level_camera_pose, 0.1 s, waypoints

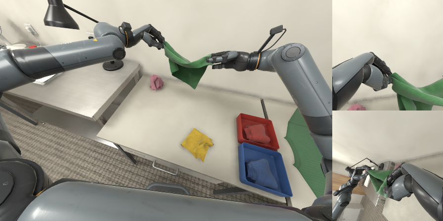R 170 228 430, -98 8 -16, -12 37 92, 0, tips 18 45 121, 24 55 124, 6 46 123, -14 43 56. L -21 217 548, 80 60 7, -20 38 -90, 0, tips 16 -43 122, 24 -58 125, 6 -59 126, -13 -51 121. Base. Head 6 52. Camera 1419, 0 79 62, 100 0 0
R543557358402508484488537592000t500500500i500500500m500500500r500500500 L495554387580560507480538410000t500500500i500500500m500500500r500500500 B500500500 E500500

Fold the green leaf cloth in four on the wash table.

R543557357402507484488537592000t504528484i499485493m500486491 L495554387580560507480537409000t505471484i498522490m500513494 B501500500 E499500
